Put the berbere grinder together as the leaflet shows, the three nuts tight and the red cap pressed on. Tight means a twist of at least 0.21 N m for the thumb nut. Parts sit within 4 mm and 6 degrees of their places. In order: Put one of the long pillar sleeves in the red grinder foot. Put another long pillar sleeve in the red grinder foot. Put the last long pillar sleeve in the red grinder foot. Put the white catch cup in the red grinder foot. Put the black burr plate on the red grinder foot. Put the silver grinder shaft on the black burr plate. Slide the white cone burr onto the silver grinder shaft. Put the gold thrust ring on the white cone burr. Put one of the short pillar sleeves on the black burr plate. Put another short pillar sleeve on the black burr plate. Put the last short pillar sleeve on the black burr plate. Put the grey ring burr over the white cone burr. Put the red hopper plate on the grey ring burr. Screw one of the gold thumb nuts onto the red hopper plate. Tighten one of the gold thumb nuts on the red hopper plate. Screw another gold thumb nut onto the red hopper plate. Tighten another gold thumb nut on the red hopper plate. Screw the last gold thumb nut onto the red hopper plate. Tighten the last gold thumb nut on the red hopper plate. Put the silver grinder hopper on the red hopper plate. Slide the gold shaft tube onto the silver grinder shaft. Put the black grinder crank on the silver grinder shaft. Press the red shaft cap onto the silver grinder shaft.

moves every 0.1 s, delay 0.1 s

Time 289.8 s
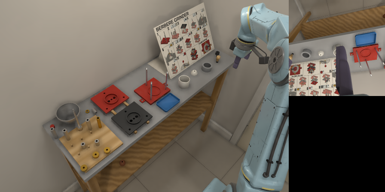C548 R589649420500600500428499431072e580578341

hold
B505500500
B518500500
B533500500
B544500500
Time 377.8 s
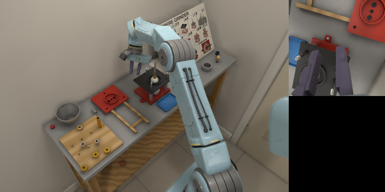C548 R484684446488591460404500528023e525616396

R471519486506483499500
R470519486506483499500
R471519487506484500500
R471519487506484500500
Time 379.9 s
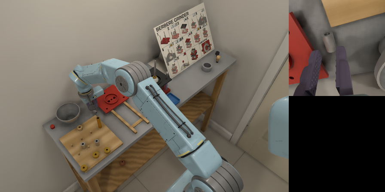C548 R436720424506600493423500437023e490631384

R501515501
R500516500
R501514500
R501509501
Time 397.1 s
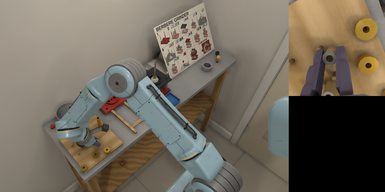C548 R451723377538591520548499412016e487616369

R501481502e509489500
R507476512
R515477525
R521478535
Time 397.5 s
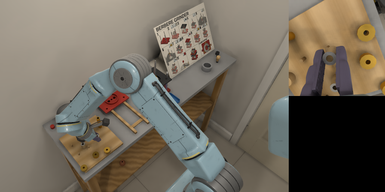C548 R453715381537591520548499412016e490612369

R524480540
R526482543
R526483543
R525483542e525493512
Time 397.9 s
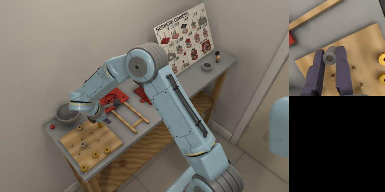C548 R464706398537591520548499412016e501605373

R526484543e525495512
R526485543e522496510
R526485543e520497509
R526485543e519499510
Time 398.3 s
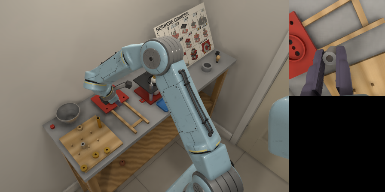C548 R475699417537591520548499412016e512602378

R526485543e518501511
R526486544e517503511
R526487544e515505512
R527487544e514506512
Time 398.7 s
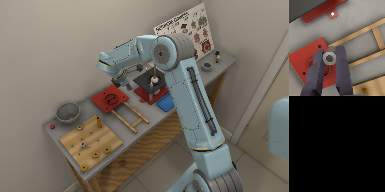C548 R486693436537591519548499412016e520602383

R526487544e513508513
R526488544e512511514
R526489544e511513515
R524492540
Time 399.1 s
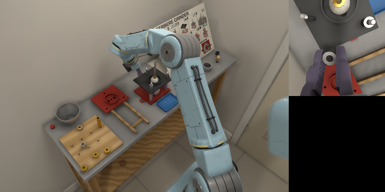C548 R497688456537591519548499412016e526606389

R520496533
R513504522
R506509511
R502507504
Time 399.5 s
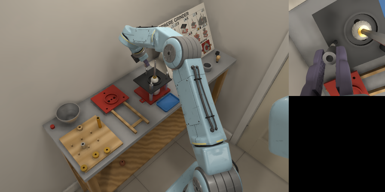C548 R505688468537591519548499412016e529612394

hold
R500500500500501500500
hold
hold
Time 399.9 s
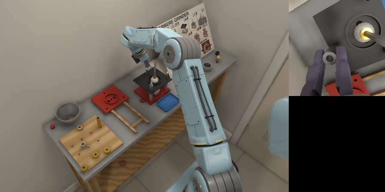C548 R505689469537591519548499412016e529613395

R500502499
R500504499
R500504500
R500504500
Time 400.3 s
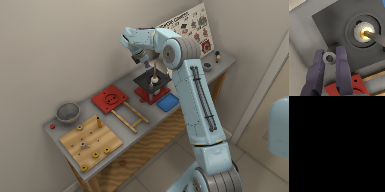C548 R505690468537591519547499412016e529614395

R500503500
R500503500
hold
hold
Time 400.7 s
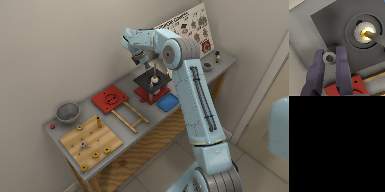C548 R505691468537591519547499412016e529614396

hold
R500508500
R500516500
R500522500
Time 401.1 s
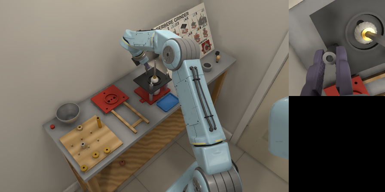C548 R505694468537591519547499412016e528615396

R500522500
R500517500
R500512500500500500514
R500506500500500500507
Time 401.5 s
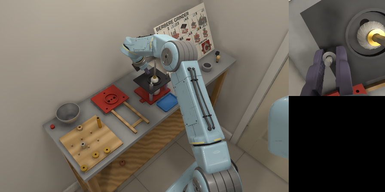C548 R505702468537591519547499412016e528619398

hold
hold
hold
hold
R500492499
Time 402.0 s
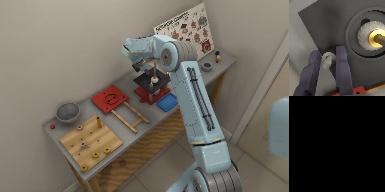C548 R505703468537591519547499412023e528619399

R500482498
R499471495500501500500e504485492
R495466492500503500500e501484490
R484475478500509500500e492485487
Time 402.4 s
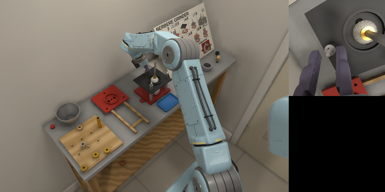C548 R505693467538591519546499411023e528615396

R472488464500514500500
R468498457500516500500
R467503456500518500500
R467506457500517500500
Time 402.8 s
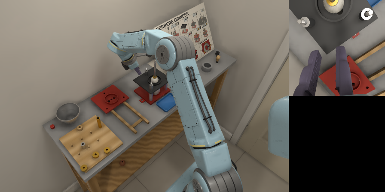C548 R493689451540591511527500404023e523609390

R466508456499517500503
R468509456499517500500
R468510457500518500500e482503493
R467511456500517500500e482505494
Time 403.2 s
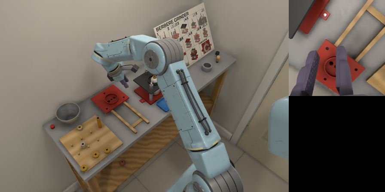C548 R477693430542591499497500400026e512609384

R467512457499517500500
R468512458499517500500
R467513457499517500500
R467513458500516500500
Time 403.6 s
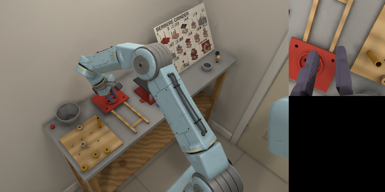C548 R464697413541591489475500403026e505611382

R467513458500516500500
R468514458500517500500
R468515458499517500500e482511494
R467516458499516501500e482512494
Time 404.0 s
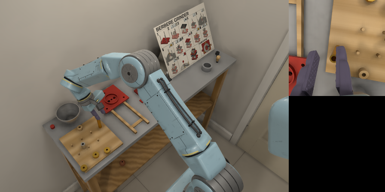C548 R450703394538590479451500413026e496614377

R468516459500516501500e481512492
R471516463500515500500e482512492
R476515470500512500500
R483514479500508500500
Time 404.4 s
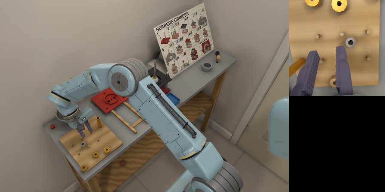C548 R436711376531590471431500427026e486621373

R490511487500505500500
R496506495500503501500
hold
hold
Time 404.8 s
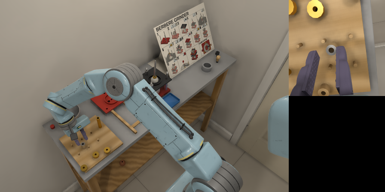C548 R433714372529590469428500431026e484623372

hold
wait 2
R500505500
R500511500
R500516500
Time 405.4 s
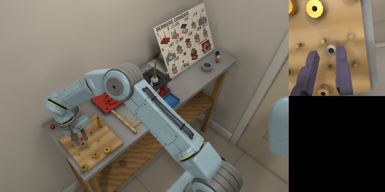C548 R433716372529591469428500431026e484623372

R500517500
R500514500
R501510501
hold
